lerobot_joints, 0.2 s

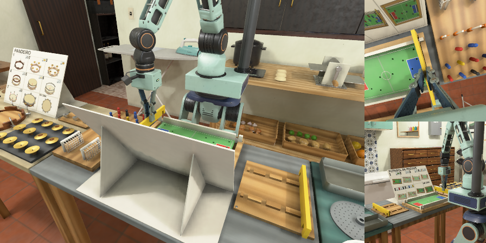R joints 6 23 -15 126 11 33 -29, 388 -127 918, -1 1 -100, 0 -100 -1, 9. Torso joints 379. Base. Camera 960 274 1296, -79 -36 -50, -42 91 1
{"j1.pos": 6.3, "j2.pos": 22.6, "j3.pos": -15.1, "j4.pos": 125.8, "j5.pos": 10.8, "j6.pos": 33.2, "j7.pos": -29.1, "grip.pos": 6, "t1.pos": 379.4, "forward.pos": 0.0, "left.pos": 0.0, "turn_left.pos": 0.0}

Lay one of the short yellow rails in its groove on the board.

{"j1.pos": 6.2, "j2.pos": 23.3, "j3.pos": -14.9, "j4.pos": 125.9, "j5.pos": 11.0, "j6.pos": 32.3, "j7.pos": -29.1, "grip.pos": 0, "t1.pos": 379.4, "forward.pos": -0.1, "left.pos": 0.2, "turn_left.pos": 0.0}
